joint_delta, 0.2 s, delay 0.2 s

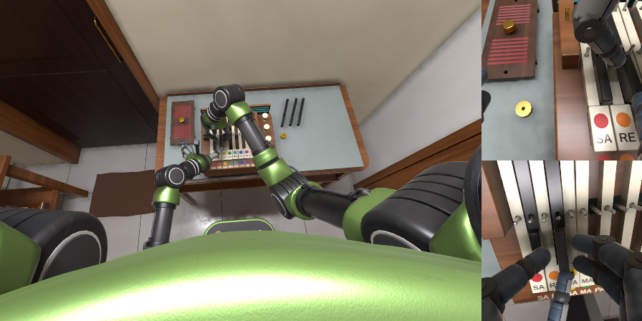R joints -28 15 91 32 -91 123, 489 50 158, -6 -9 -99, 1 -100 9, 19, tips 0 -19 145, 12 17 146, -12 17 147. L joints -8 -27 118 44 -55 56, 452 122 149, 76 -1 -65, -10 -99 -11, 126, tips 0 76 145, 12 -74 146, -12 -74 146. Torso joints 718. Base. Camera 87 -3 918, 36 -3 -93, -8 -100 0

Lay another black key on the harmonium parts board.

R504493476501524480501t500500500i500500500m500500500 L498501499496508506499t500497501i500500500m500500500 B500500500
